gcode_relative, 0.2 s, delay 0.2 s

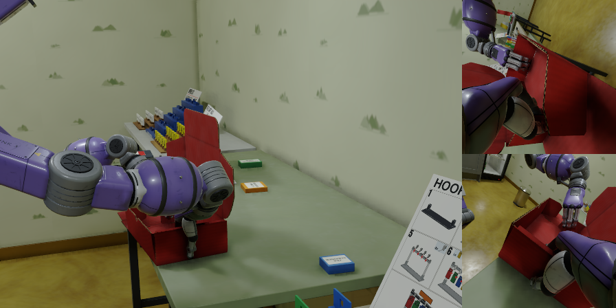R 584 -117 820, -1 6 -100, -20 98 6, 14, tips 16 35 123, 21 64 124, 4 63 124, -12 62 120. L 583 138 837, 55 4 -84, -7 100 0, 0, tips 15 -36 124, 21 -49 125, 4 -51 123, -12 -48 121. Base. Camera 344 -1296 1305, 28 94 -21, 96 -29 -3

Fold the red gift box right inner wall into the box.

T1 G91 G1 X0.5 Y-1.6 Z1.6 A4.2 B0.6 C0.1 S0.2
